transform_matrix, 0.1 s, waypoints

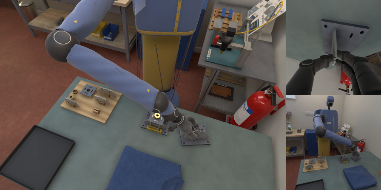R 729 162 73, 0 63 -77, -99 -13 -11, 0, tips 0 -9 176, 15 11 177, -15 13 178. Camera 1109 -110 941, -58 -2 -81, -4 100 0
matrix: 0.171 -0.985 0.003 0.729 -0.762 -0.130 0.634 0.162 -0.624 -0.111 -0.774 0.073; gripper: 0.000; thumb: 0.000 -0.009 0.176; index: 0.015 0.011 0.177; middle: -0.015 0.013 0.178

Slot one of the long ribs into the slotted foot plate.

matrix: 0.064 -0.990 -0.129 0.744 -0.775 -0.131 0.619 0.164 -0.629 0.061 -0.775 0.069; thumb: 0.000 0.016 0.162; index: 0.015 -0.008 0.168; middle: -0.015 -0.010 0.168
